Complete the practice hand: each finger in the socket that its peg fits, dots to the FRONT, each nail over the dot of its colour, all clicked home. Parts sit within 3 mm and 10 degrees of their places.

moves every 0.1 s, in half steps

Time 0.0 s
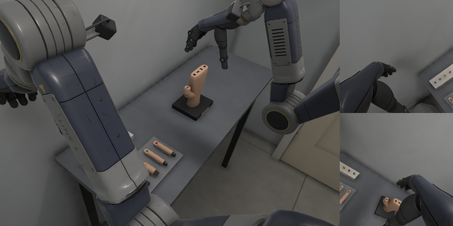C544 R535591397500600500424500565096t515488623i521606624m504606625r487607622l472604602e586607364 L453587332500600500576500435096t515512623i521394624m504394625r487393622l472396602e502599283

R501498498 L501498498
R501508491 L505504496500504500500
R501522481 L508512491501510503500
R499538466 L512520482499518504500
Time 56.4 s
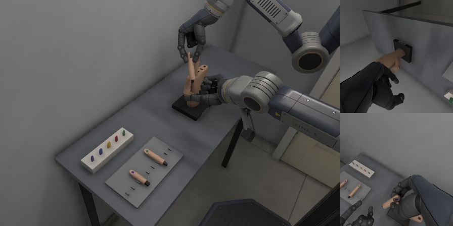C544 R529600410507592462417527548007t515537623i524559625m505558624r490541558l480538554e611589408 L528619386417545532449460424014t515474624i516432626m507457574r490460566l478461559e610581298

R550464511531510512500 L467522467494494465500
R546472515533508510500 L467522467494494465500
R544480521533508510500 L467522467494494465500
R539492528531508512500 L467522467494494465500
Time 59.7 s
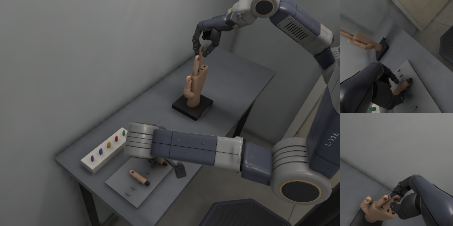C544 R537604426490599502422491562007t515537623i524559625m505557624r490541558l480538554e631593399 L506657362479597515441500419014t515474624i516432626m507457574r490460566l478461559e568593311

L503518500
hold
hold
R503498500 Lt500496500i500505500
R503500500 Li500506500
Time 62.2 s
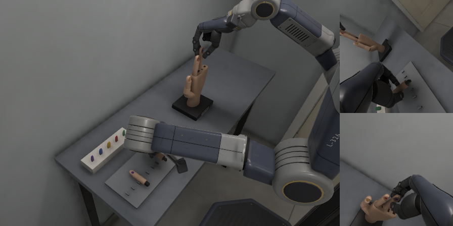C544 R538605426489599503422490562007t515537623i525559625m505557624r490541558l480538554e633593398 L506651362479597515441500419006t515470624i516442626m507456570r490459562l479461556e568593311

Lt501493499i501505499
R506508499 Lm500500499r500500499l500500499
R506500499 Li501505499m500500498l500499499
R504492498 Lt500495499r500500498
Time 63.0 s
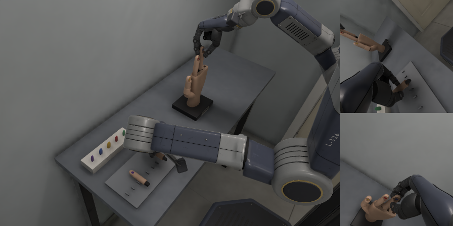C544 R538604425490599503422491562007t515537623i525559625m505557624r490541558l480538554e632593399 L506651362479597515441500419005t515469625i516441626m507456569r490459561l479460555e568593311

Lt500498499l500501501
Lm499500502r500500502
Ll500501502
R499498502 Lm500500502r500500502
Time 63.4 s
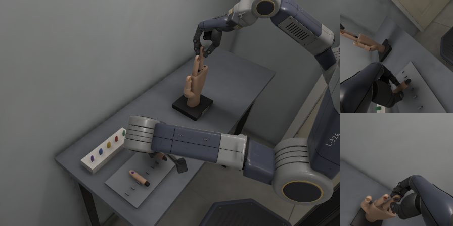C544 R538604425490599502422491562007t515537623i525559625m505557624r490541558l480538554e632593399 L506651362479597515441500419005t516469624i516441626m506456570r490459562l479461556e568593311

Lt501495499i501504499m500500501r500500501
R499500502 Lt501494499m500500499r500500499l500499499
hold
Lt500496499m500500498
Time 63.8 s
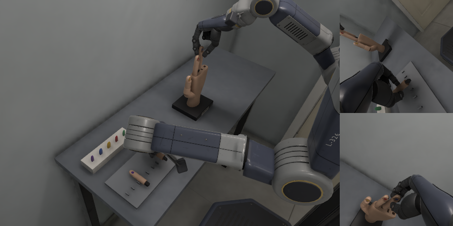C544 R537604426490599502422491562007t515537623i525559625m505557624r490541558l480538554e631593399 L506651362479597515441500419005t516469624i516441626m506456570r490459562l479460557e568593311

Lt500497499i500504499
Lt500498499i500503499
Lm500500501
Lr500500501l500500501
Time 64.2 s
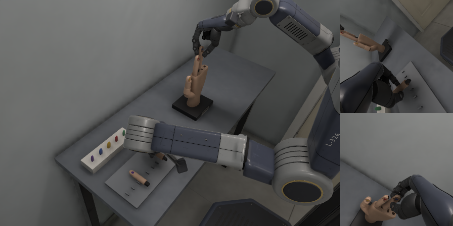C544 R537604426490599503422491562007t515537623i525559625m505557624r490541558l480538554e631593399 L506651362479597515441500419006t516470624i516441626m506456570r490459562l479460556e568593311

R503502500 Lt501494499i501504499
R503506500 Li501505499m500500499r500500499l500500499
R503510500
R503510500 Lt500495499m500500498
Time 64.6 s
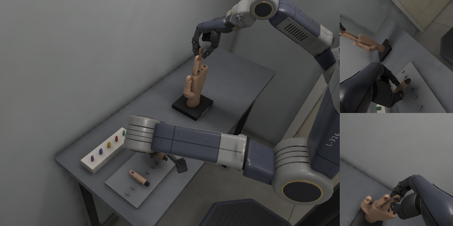C544 R537606426490599503422491562007t515537623i525559625m505557624r490541558l480538554e632593398 L506651362479597515441500419005t516469624i516441626m506456570r490459562l478460556e568593311

R503506500 Lr499500499
hold
Lt500496499i500504498
Lt500497499i500503499m500500501
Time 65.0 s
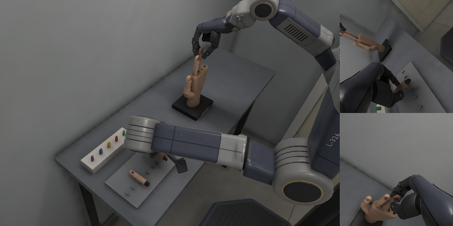C544 R537606426490599503422490562007t515537623i525559625m505557624r490541558l480538554e632593398 L506651362479597515441500419005t516469624i516441626m506456569r490459561l478460556e568593311

R504506498 Lt500498499r500500501
R504510498 Lt500495499i500504499m500501502l501500501
R502514497502500501500 Lt501494499i501505499m500501500l501500500
R504516495 Lm500500499r500500499
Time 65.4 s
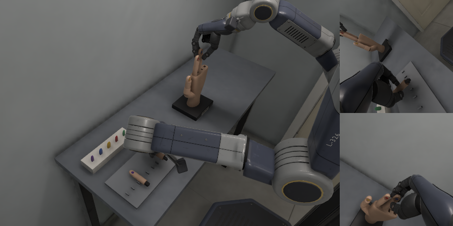C544 R537607426489599504422489562006t515537623i525559625m505557624r490541558l480538554e633593398 L506651362479597515441500419004t516468624i516441626m506457570r490459562l479460556e568593311

R505518496502500501500 Lt500495499l500500499
R505522496 Lt500496499
R507526498500500500500l499499501 Lt500497499i500504498
R507530498 Lr500500501
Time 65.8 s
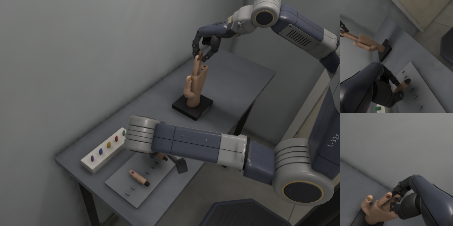C544 R538608425487599505423487562006t515537623i525559625m505557624r490541558l480538554e636593397 L506651362479597515441500419005t516469624i516441626m506456569r490459561l478460555e568593311

R506528499 Lt500498499i500503499m500500501l501500501
R506528499 Lt500495499i500504499m500500502
R506526499 Lt500494499m500500501
R503518500498500496500 Lm500500499r500500499l500500499
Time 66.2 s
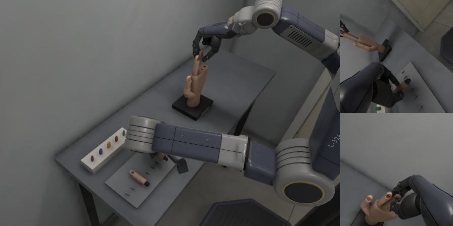C544 R538608425486599505423486562006t515537623i525559625m505557624r490541558l479537555e636593396 L506651362479597515441500419005t516469624i516441626m506456570r490459562l479460556e568593311

R501510498 Li501505499
R501504498
R500498500
hold
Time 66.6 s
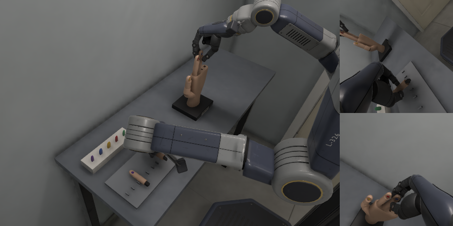C544 R538608426487599504422487562007t515537623i525559625m505557624r490541558l479537555e635593397 L506651363479597515441500419005t516468625i516441626m506456569r490459561l479460555e568593311

Lt500496499i500504499r500499500
Lt500497499
Lt500498499i500503499m500500501r500500501l500500501
R503500500t502514495i498490496m500494497
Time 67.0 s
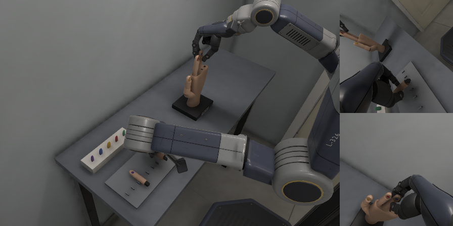C544 R538608426487599504422487562007t515537623i525559625m505557624r490541558l479537555e635593397 L506651362479597515441500419005t516469624i516441626m506456569r490459561l479460555e568593311

Rt501505499i499497499m500498499 Lm500500502r500500502l500500502
Rt500499500i500501500m500501500
Rt500498500i500502500m500502500 Lr500500501
Rt500497500i500503500m500503500
Rt500496500i500504500m500504500
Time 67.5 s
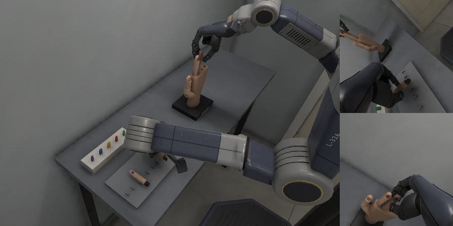C544 R538608426487599504422487562012t515534624i525562625m505559624r490541558l479537555e635593397 L506651362479597515441500419005t516469624i516441626m506456571r490459563l478460557e568593311

Rt500488501i500511500m500512501r500499504l500500501
Rt500480501i499519500m501521501l501500502
Rt500474500i498518500m501525501l500501504
Rt500473500i499523500m501526501r500500502
